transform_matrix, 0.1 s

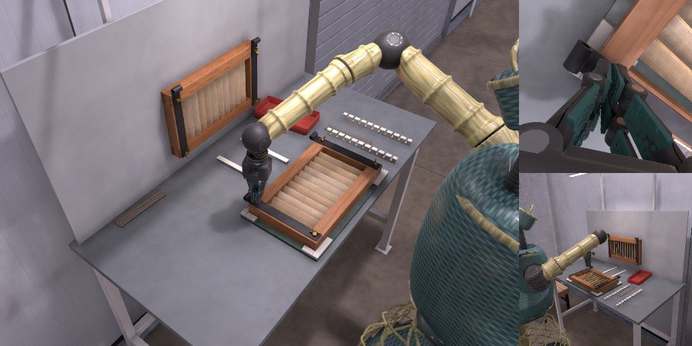R 646 248 89, 0 0 -100, -85 -52 0, 3. Base. Camera -108 895 1127, 55 -48 -69, -66 -75 0
matrix: 0.522 -0.853 0.001 0.646 -0.853 -0.522 -0.003 0.248 0.003 0.000 -1.000 0.089; gripper: 0.003
base: 0.000 0.000 0.000

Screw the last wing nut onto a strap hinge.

gripper: 0.000
